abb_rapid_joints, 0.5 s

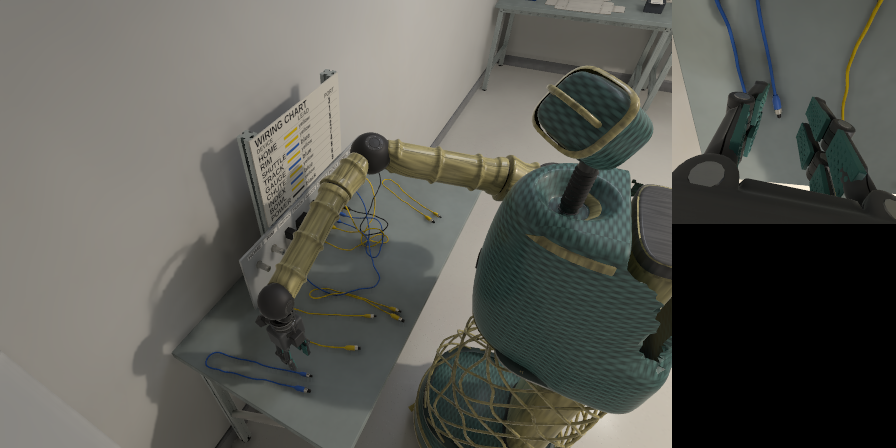R joints 104 -15 72 79 -66 -72 -80, 576 407 86, -10 1 -99, -23 -97 1, 42. Torso joints 600. Base. Camera 192 824 1109, 35 -63 -70, -90 -44 -5
MoveAbsJ [103.5,-14.8,72.1,78.8,-66.2,-71.9,-80.0], vmax, fine, tool0;
g_MoveTo 41.6;
Set_torso [599.9];
Set_base [0.0,0.0,0.0];

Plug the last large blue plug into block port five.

MoveAbsJ [100.3,-21.7,74.4,69.7,-67.9,-76.8,-104.6], vmax, fine, tool0;
Set_torso [600.8];
